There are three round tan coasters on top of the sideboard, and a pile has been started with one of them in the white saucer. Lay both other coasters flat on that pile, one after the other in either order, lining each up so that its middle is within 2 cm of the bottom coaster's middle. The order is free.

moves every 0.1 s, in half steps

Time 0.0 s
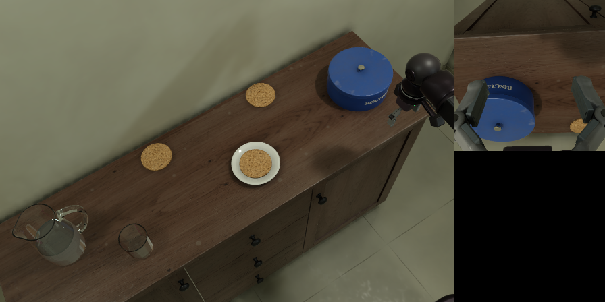C559 R586766422500600500414500450070e596716400

hold
R497500503
R491500507500500500496
R482500516502500501500
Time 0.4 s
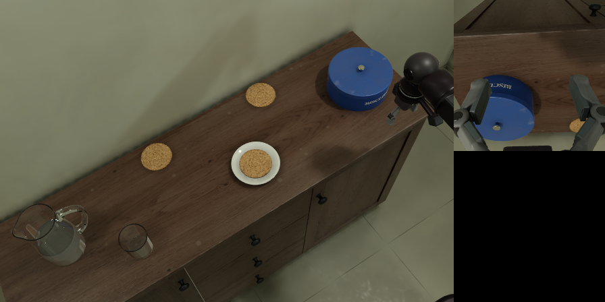C559 R585766423500600500414500450066e596716401

R467500524505500503494
R453500534505500503500
R441500541507500504492
R431500550508500506500
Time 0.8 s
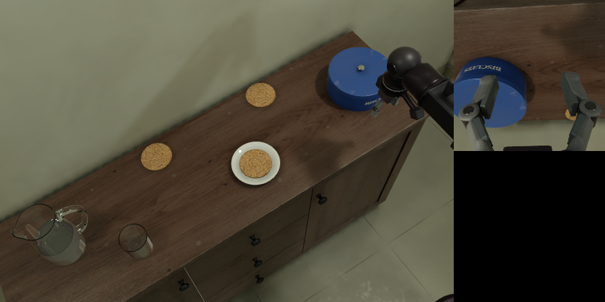C559 R574765431497600505414500450053e588716406

R423498559510500506491
R416498563510500506500
R412498562510500507491
R413496560510500507500
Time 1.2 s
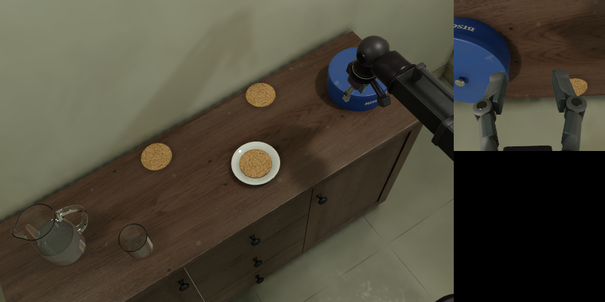C559 R555765445493599513413500450038e573716416

R413496560510500507492
R413496562510500507500
R416496563510500506492
R416496563510500506500
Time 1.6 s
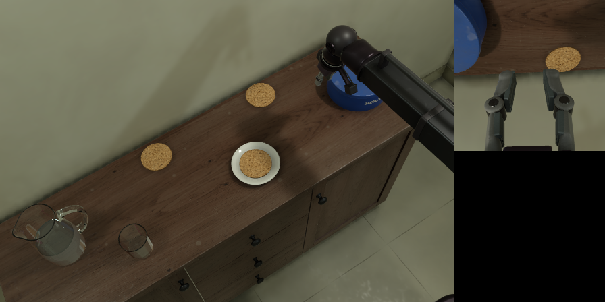C559 R536764459489597520413500450024e557716427

R413494562510500507492
R413494560512500507500
R417494561512500505493
R417494561510500507500
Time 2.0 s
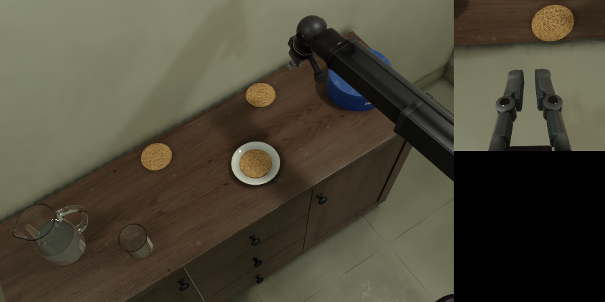C559 R518763472484595528413500450010e541716437

R417492561510500507497
R423492557510500506500
R430492553508500506495
R442494543507500504500
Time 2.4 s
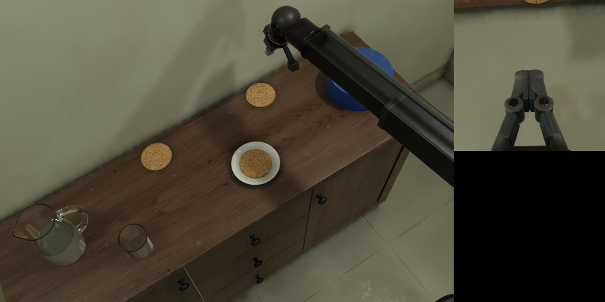C559 R501762485480592534413500450000e527716447

R453496534507500502500
R467496522505500503500
R479498514503500503500
R490498507
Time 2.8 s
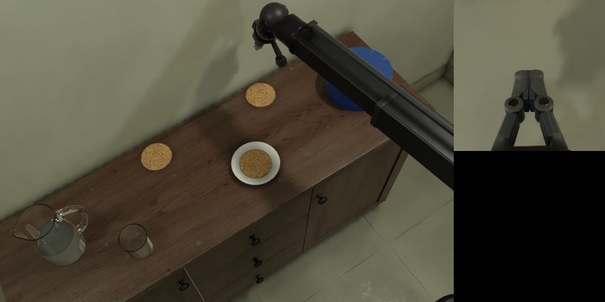C559 R495761489479591537413500450000e520716452

hold
hold
hold
R501502502
R500510500e501510502
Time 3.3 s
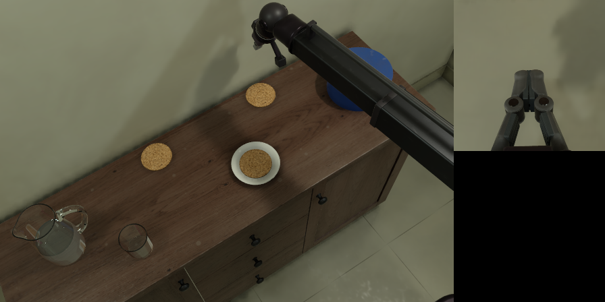C559 R494762489479591537413500450000e520716452

R500522500e500522500
R500532500e500532500
R500542500e501538502
R500550500e499542502
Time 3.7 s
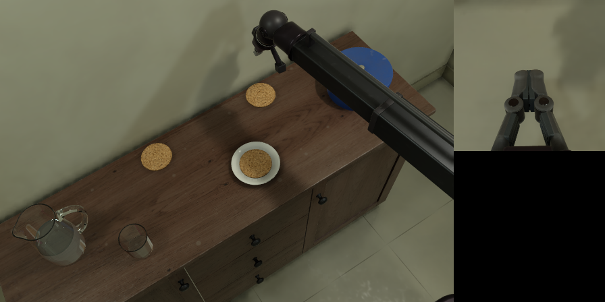C559 R494768489479591536413500450000e520723452

R500556500e497544505
R500556500e499544504
R500556500e499544502
R500554500e500544500
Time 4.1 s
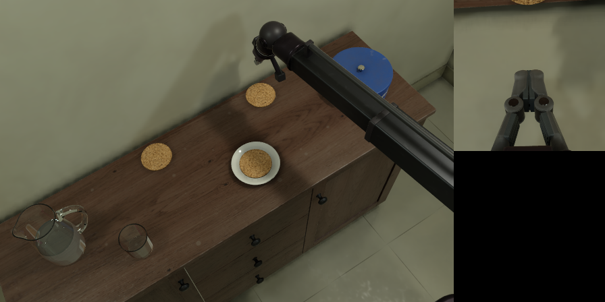C559 R494780489480591535413500450000e519733452

R500552500e500544500
R500556500e500544500
R500554500e500544500
R500554500e500544500
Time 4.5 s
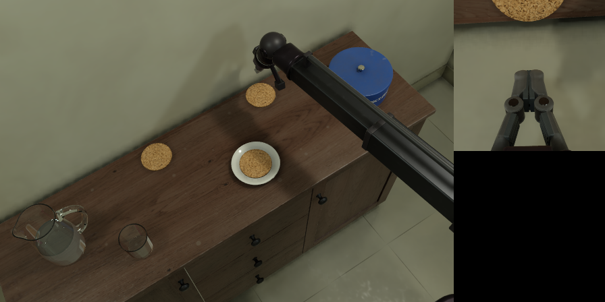C559 R494790489480591535413500450000e519743453

R500554500e500544500
R500552500e500544500
R500552500e500544500
R500554500e500544500
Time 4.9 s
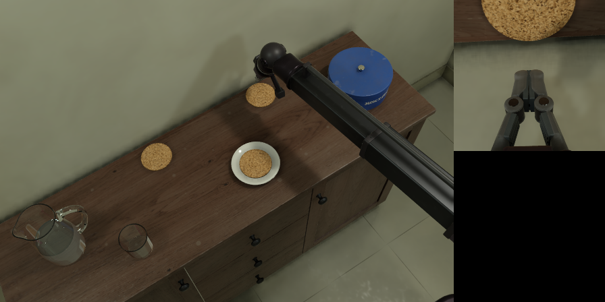C559 R494799489479591536413500450000e519753452

R500554500e500544500
R500554500e500544500
R502550499e502544499
R502542499e503544495
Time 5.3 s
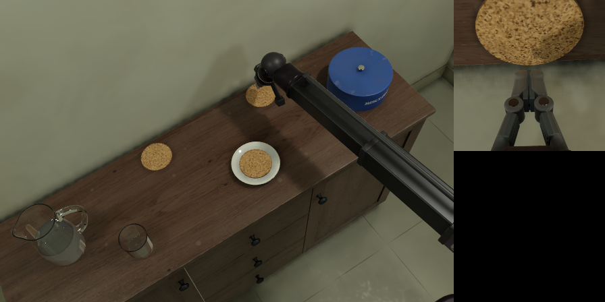C559 R495809489479591536413500450000e520763452

R500530500e503532495
R498514501
R500502500
hold
hold
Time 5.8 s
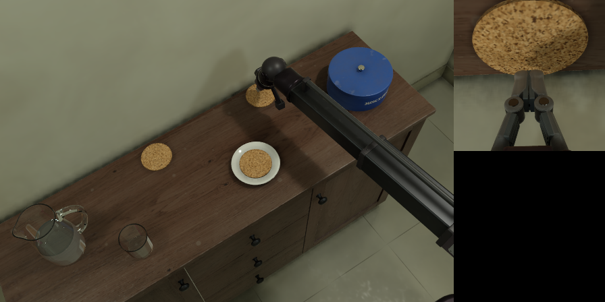C559 R494812489479591537413500450000e520767452

hold
R500504500
R500516500e500516500
R500526500e500528500
R500528500e500528500
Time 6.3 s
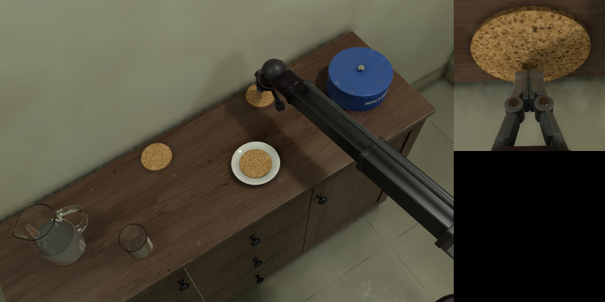C559 R495815489479591537413500450000e520770452

R500516500
hold
hold
hold
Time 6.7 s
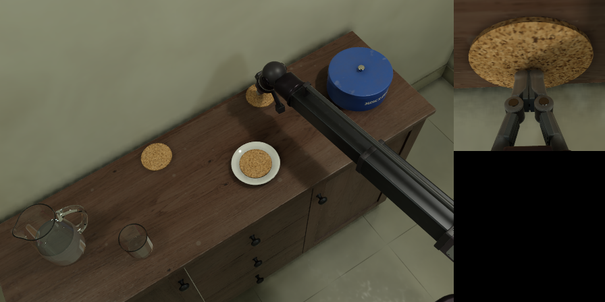C559 R495817489478590537413500450000e520772452

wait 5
R501506498
R504506493
R508506483
R514506475
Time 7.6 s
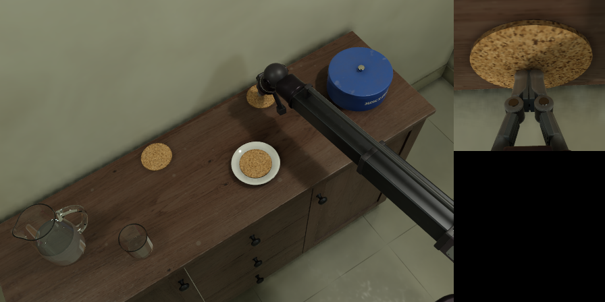C559 R496817487478590538413500450000e521772450

R520506467
R525506458
R497504503500500500500
hold
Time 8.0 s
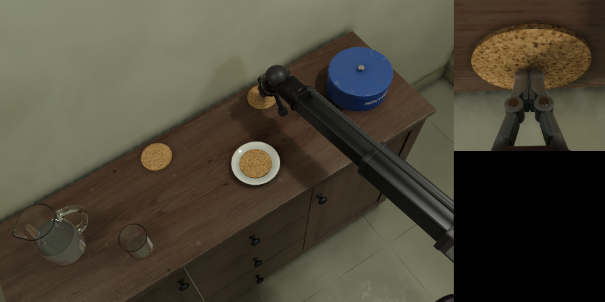C559 R496817486478590538413500450000e522772448

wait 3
R499502502
R499500502502500501500
R501500498
R503500495
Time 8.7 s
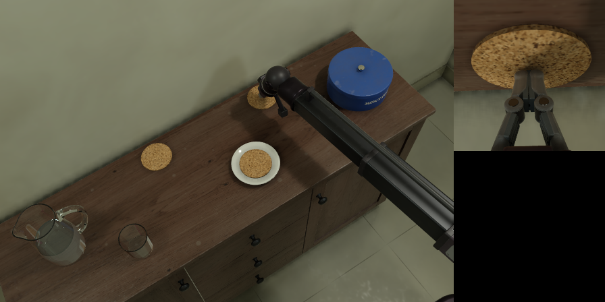C559 R496817486477589539413500450000e523772447

R507500488
R512500482500500500500
R512500478
R512500478
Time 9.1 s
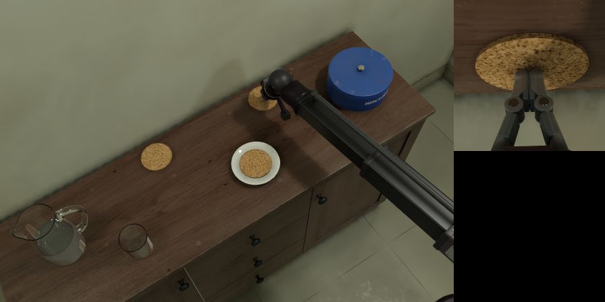C559 R498817483477589539413500450000e525772444

R513500480
R513500480
R508500485
R506500490
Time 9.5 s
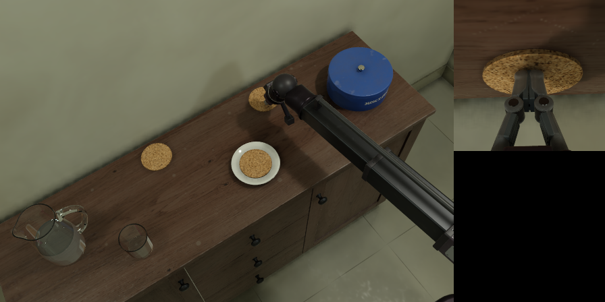C559 R501817479477589539413500450000e527772440

R503500495
hold
hold
R498496501502500501500
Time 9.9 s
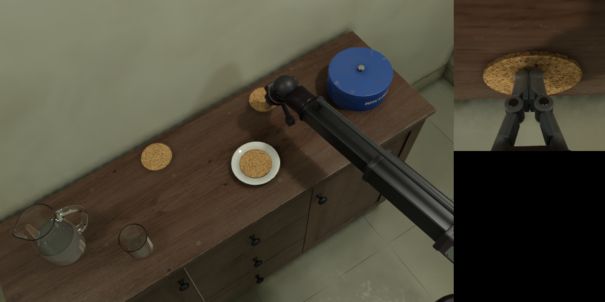C559 R501817478477589539413500450000e528772439

R498494501505500505535
R495492505508500506500
R492492515510500506500
R485494527
